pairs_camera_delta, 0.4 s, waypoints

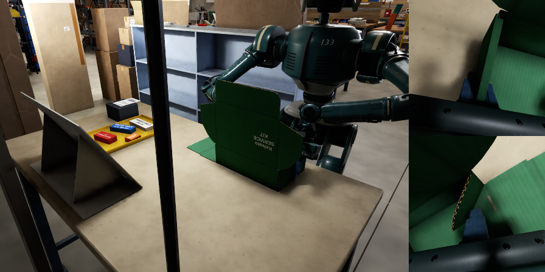R 100 67 1007, -19 97 15, -49 -23 84, 0. L 277 127 896, -27 95 14, -74 -30 61, 13. Base. Camera 527, -1 -90 -43

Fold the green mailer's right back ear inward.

R: position x=-3 y=+14 z=-26 rotation rx=+0.4 ry=+5.3 rz=+2.8 | L: position x=+0 y=+11 z=+1 rotation rx=-0.9 ry=-0.3 rz=+0.4 | base forward=+0 left=+0 turn_left=+0.0
